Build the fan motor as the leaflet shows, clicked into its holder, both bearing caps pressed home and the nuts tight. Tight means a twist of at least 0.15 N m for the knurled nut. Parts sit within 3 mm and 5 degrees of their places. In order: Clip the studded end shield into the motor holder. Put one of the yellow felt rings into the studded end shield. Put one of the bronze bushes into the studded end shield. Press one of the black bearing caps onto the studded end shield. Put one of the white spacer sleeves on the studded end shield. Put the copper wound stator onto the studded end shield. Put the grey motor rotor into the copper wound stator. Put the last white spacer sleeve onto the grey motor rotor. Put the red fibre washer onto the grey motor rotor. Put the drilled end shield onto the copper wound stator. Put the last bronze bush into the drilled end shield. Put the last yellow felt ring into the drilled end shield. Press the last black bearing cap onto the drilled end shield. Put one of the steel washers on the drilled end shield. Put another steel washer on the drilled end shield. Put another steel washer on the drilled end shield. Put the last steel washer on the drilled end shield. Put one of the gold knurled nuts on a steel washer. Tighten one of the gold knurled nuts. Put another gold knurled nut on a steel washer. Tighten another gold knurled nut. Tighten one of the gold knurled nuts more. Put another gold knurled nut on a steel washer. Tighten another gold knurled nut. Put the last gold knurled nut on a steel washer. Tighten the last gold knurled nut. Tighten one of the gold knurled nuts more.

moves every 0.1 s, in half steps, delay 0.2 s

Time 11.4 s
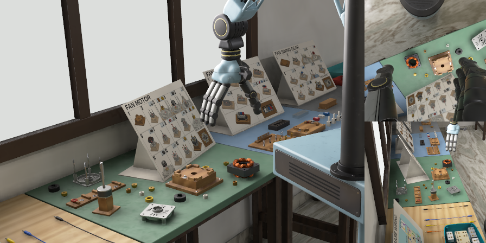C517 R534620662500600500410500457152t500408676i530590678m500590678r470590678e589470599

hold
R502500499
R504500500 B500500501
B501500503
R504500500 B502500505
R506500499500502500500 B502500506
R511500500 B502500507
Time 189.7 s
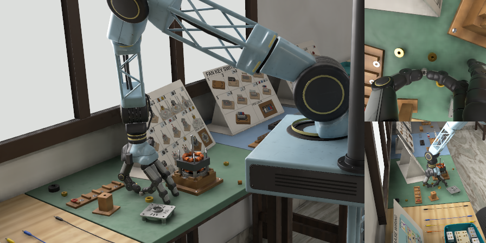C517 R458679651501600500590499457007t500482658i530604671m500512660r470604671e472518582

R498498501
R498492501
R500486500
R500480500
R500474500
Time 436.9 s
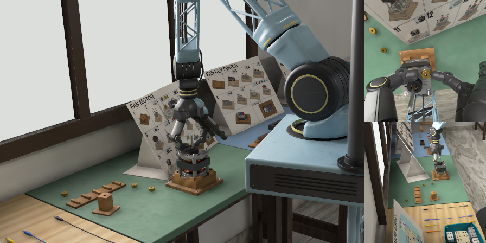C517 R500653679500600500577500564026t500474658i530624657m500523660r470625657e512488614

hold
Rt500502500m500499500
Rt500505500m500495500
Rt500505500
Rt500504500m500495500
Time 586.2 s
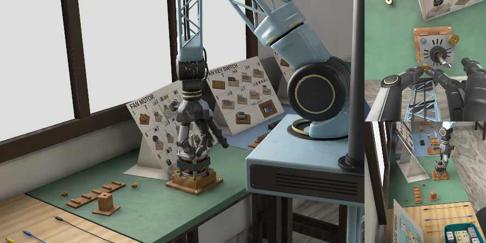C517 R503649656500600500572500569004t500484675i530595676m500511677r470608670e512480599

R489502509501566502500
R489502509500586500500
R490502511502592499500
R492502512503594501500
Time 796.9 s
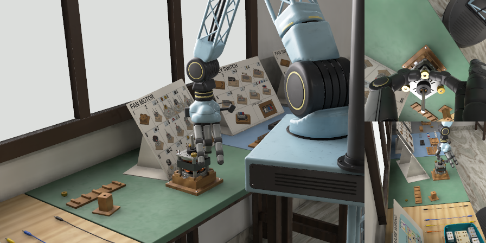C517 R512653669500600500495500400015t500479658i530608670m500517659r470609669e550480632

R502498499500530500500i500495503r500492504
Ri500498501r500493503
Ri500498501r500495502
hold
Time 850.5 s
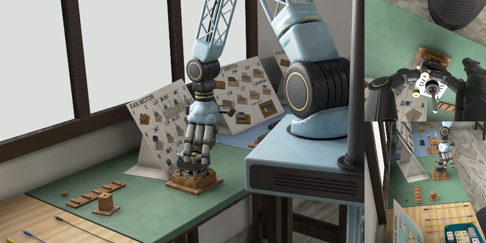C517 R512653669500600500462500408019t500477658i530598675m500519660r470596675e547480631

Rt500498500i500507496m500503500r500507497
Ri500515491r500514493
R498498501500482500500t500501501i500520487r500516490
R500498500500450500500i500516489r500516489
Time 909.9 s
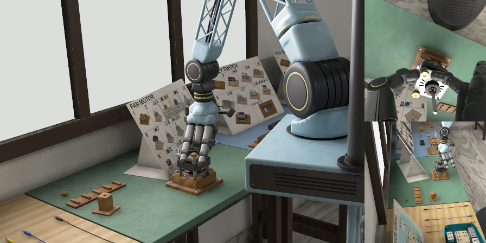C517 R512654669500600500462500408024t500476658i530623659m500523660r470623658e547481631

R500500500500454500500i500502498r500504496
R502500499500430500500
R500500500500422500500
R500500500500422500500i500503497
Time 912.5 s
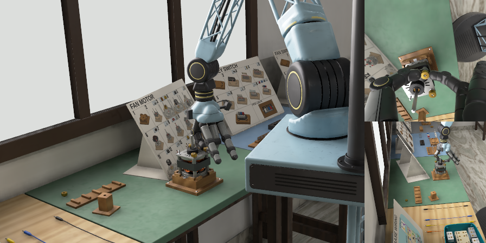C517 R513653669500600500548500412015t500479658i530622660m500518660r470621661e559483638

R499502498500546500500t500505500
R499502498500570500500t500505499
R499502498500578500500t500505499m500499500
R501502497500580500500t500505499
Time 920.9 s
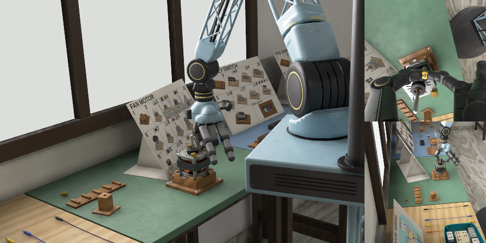C517 R512653669500600500525500403007t500482656i530618662m500513659r470618662e556482636

Ri500492505r500492505
Ri500492505r500492505
Ri500492505r500492505
Ri500492505r500492505
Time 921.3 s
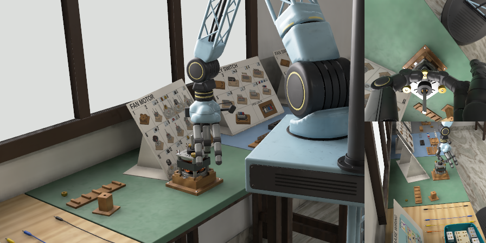C517 R512653669500600500504500400007t500483656i530608669m500513658r470608669e554481634

Rt500507497i500493504m500486493r500493504
Rt500504499i500502499m500491496r500502499
R498502501t500497501i500516490m500502500r500515490
Rt500493502m500509502r500518488
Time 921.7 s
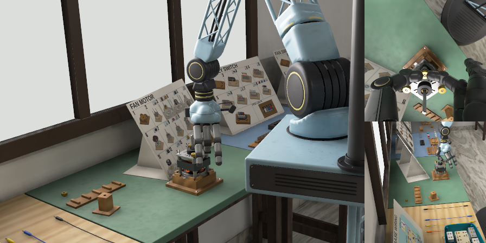C517 R513653669500600500504500400007t500483655i530601673m500513658r470601673e554481634

R500500500t500492502i500516489m500509502r500516489
Rt500495502i500511491r500511491
R500502500500496500500
R500500500500476500500r500502498
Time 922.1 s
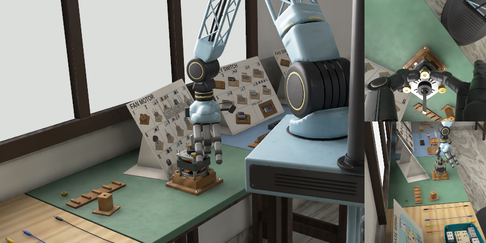C517 R512653669500600500505500400023t500476657i530621660m500522660r470623659e554481634

R500498500500456500500r500503497
R500498500500446500500r500503497
R500500500500448500500r500505496
R500500500500468500500
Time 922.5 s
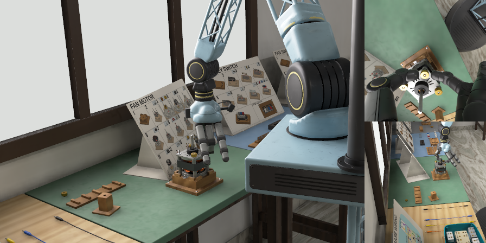C517 R513653669500600500532500405025t500474658i530625657m500523660r470620661e557482637

R500500500
hold
hold
hold
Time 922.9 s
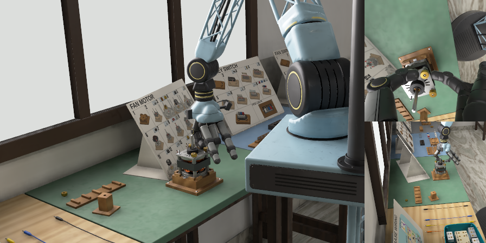C517 R512653669500600500545500411025t500474658i530625657m500523660r470623659e559483638

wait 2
Rt500504500m500497500
R500502500t500505500m500495500
Rt500505500m500495500
Rt500504500m500495500
Rm500495500
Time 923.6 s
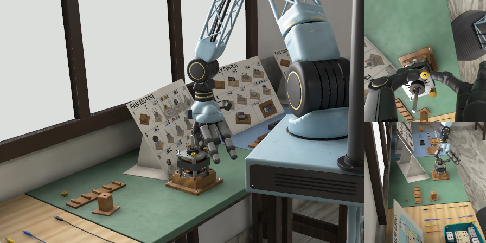C517 R512653669500600500545500411019t500478658i530625657m500520660r470623658e559483638

Rt500504500m500495500
Rt500504499m500495500
Rt500505499m500500499
Rm500500499
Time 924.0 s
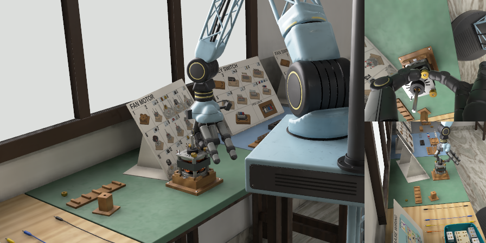C517 R512653669500600500545500411013t500480659i530625657m500516661r470623658e559483638

Rt500505499
Rt500501498i500499501m500495498r500501499
R501504497t500505496i500494505m500488495r500498502
R501506497500526500500t500508495i500493506m500483492r500494505
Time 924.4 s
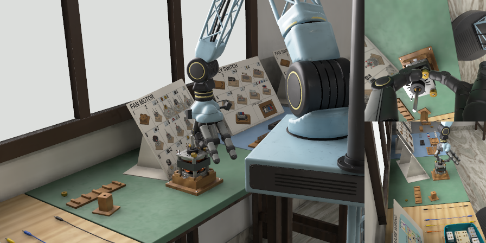C517 R512653669500600500545500411013t500482659i530625657m500518660r470623658e559483638

R499506498500570500500t500510495i500492506m500484492r500491507
R500502500500574500500i500492506r500491507
R498500501501540502500i500492506r500494504
R497504499i500492505
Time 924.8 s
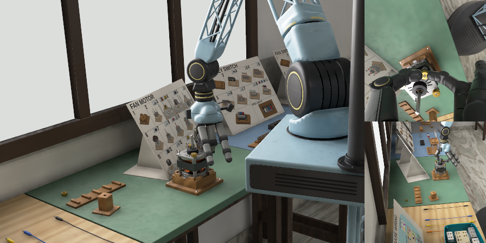C517 R513653669500600500515500401009t500482656i530616664m500514658r470613667e555482635

Rt500507498i500492505r500499500
R493504499502500499500i500492505
Ri500492505
Rt500507498i500492504r500505497
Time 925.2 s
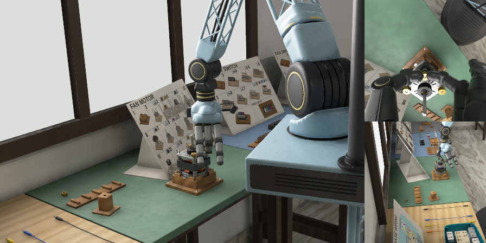C517 R514653669499600500504500400005t500484655i530607670m500512657r470604673e555481635

hold
R488502499499498498500m500488495
Rt500503499i500507497m500493497r500505496
R488500499t500496502i500517490m500503501r500510493
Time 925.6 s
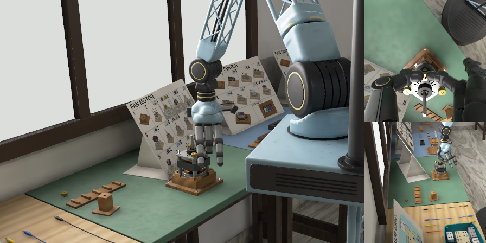C517 R514653669499600500504500400004t500484655i530598675m500512657r470607671e555481635

Rt500491503i500516490m500510503r500517487
R487500500t500492503i500515489m500511503
Ri500513489
R497500499499496498500
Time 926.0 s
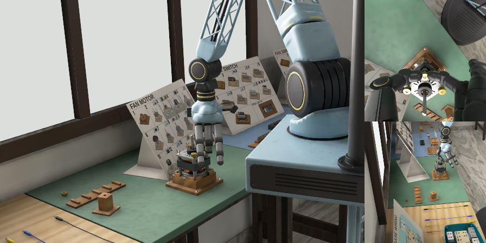C517 R513653669499600500504500400018t500478657i530613666m500519659r470617663e555481635

R503498501500476500500t500499500i500505496m500501500r500504496
R503500501500456500500
R500502500500446500500e516504510
R498500501500448500500r500504496e515504509
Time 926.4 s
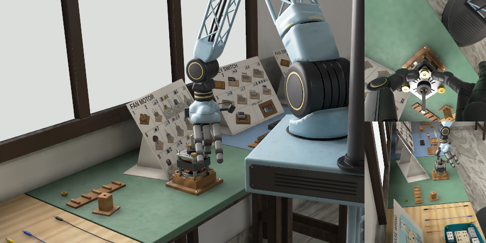C517 R512653669500600500516500401025t500475658i530625657m500523660r470622659e556482636

R500498500500468500500r500503497e511502506
Re506500504
R500500500
hold
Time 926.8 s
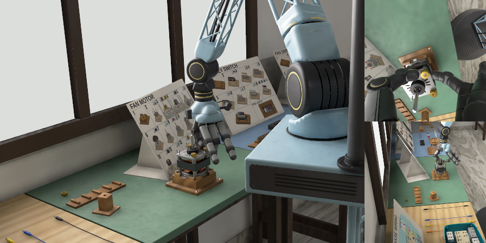C517 R513653669500600500545500411026t500475658i530625657m500523660r470621660e559482637

Rr500503497
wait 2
Rt500503500m500496500r500505496
R500502500t500505500m500495500
Rm500495500
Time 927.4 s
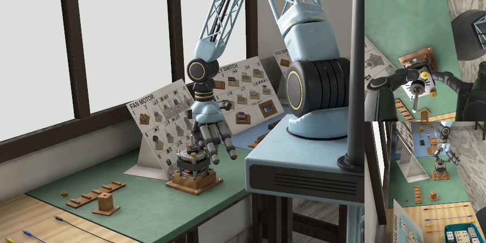C517 R512653669500600500544500410024t500475658i530624657m500523660r470620661e559482638

Rt500504500m500495500
Rt500503500m500495500
Rt500503500m500495500
Rt500504500m500494500
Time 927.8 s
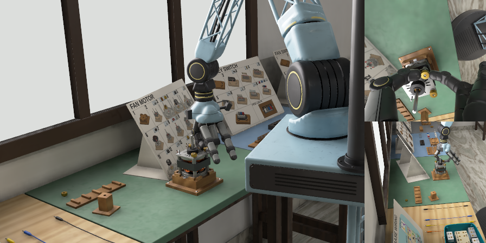C517 R512653669500600500544500410015t500479658i530624657m500518661r470625657e558483638

Rt500505499m500494499
Rm500493499
Rt500505499m500498499
Rt500501498m500495497
R500506500t500505497i500495505m500488494r500497503
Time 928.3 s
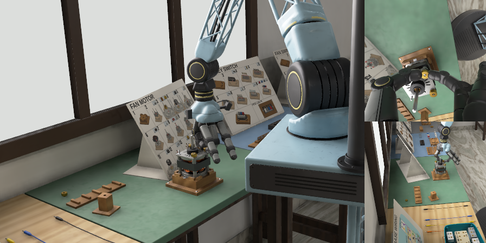C517 R512653669500600500544500410011t500481658i530624657m500515662r470625657e559482638

R500506500500512500500t500509495i500493506m500483491r500493506
R500504500500536500500t500510495i500493506m500482490r500493506
R498504501500540500500i500492506m500484492r500492506
R497504499500522500500i500492506m500484492r500492506
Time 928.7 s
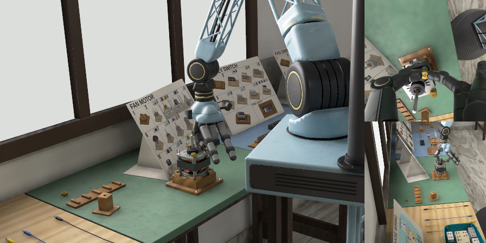C517 R513653669500600500538500407008t500482656i530619662m500513659r470620661e557482637

R498506501t500508497i500492506r500492506
Ri500492505r500492505
Ri500493504r500492505
Ri500495503
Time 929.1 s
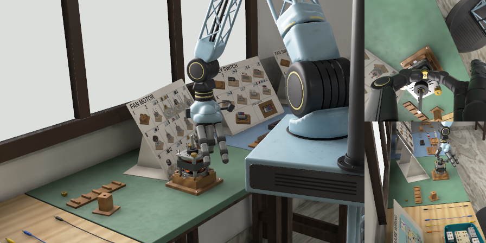C517 R512653669500600500524500403007t500483655i530610669m500514659r470611668e556482636

Ri500494503r500494503
Rt500506498i500497501m500486493r500498501
R503502501500502500500t500501500i500508495m500495497r500508495
R503502501t500494502i500516490m500505501r500516489
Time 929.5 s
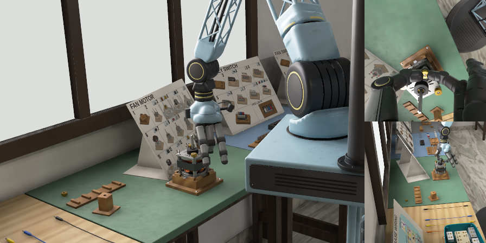C517 R512653669500600500524500403007t500483655i530602673m500514659r470602673e556482636

R503502501t500492502i500519487m500509502r500516489
Rt500494502i500514489r500514489
Ri500508493
R500498500500486500500
